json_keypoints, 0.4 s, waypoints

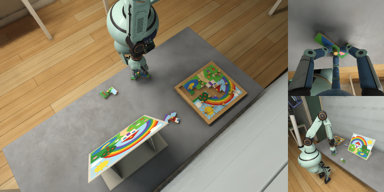R 201 -199 27, 0 0 -100, -60 -80 0, 26, tips 0 -21 147, 18 10 146, -18 10 147. Base. Camera 679 -517 932, -34 25 -91, 63 78 -2
{"arm": {"points": [201.4, -199.1, 146.6, 215.2, -181.0, 26.6, 187.5, -217.5, 26.6], "thumb": [0.0, -20.6, 146.6], "index": [18.2, 10.5, 146.1], "middle": [-18.4, 10.4, 146.7]}, "base": [0.0, 0.0, 0.000]}

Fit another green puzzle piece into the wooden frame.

{"arm": {"points": [201.4, -199.4, 147.1, 212.0, -185.4, 27.1, 190.9, -213.2, 27.1], "thumb": [0.0, -14.5, 146.7], "index": [13.9, 8.2, 146.4], "middle": [-12.6, 7.1, 146.8]}, "base": [0.1, -0.7, 0.000]}
